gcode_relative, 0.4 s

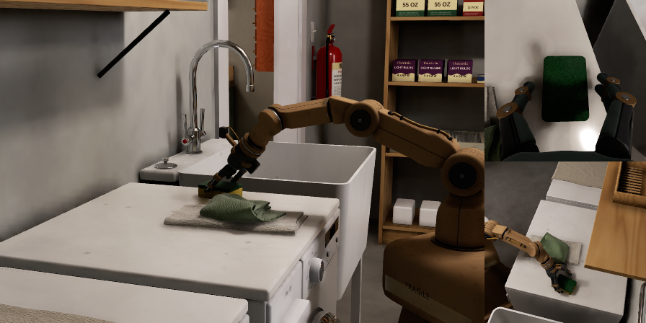R 385 -474 36, 33 -59 -74, -84 -53 5, 87, tips 0 -51 122, 10 51 123, -10 50 123. Camera 1028 967 415, -43 -88 -20, -90 44 -1

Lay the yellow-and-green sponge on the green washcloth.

G91 G1 X-0.1 Y-0.2 Z-12.0 A0.0 B0.0 C0.0 S87.7
